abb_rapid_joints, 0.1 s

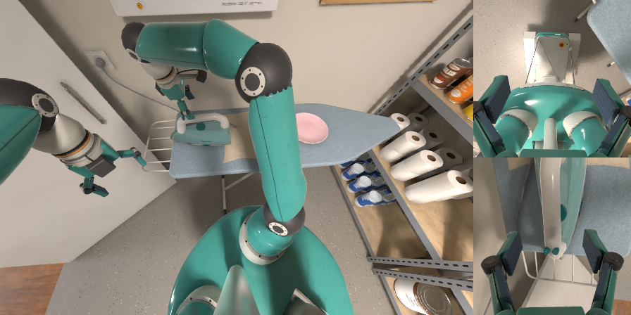R joints -9 24 79 -37 85 151, 510 -287 1082, -1 -29 -96, -69 69 -21, 74. L joints -37 27 84 -16 81 41, 433 8 1095, 0 0 -100, 0 -100 0, 96. Torso joints 516. Camera 104 -52 1477, 32 -39 -86, -77 -64 0
T_ROB_R: MoveAbsJ [-9.1,24.3,78.6,-36.6,85.3,151.1], vmax, fine, tool0;
T_ROB_R: g_MoveTo 74.0;
T_ROB_L: MoveAbsJ [-36.7,27.4,83.9,-16.1,81.3,40.9], vmax, fine, tool0;
T_ROB_L: g_MoveTo 96.0;
Set_torso [516.2];

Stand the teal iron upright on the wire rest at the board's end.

T_ROB_R: MoveAbsJ [-9.1,24.3,78.5,-36.6,85.4,151.0], vmax, fine, tool0;
T_ROB_L: MoveAbsJ [-36.8,27.3,84.0,-16.1,81.4,41.0], vmax, fine, tool0;
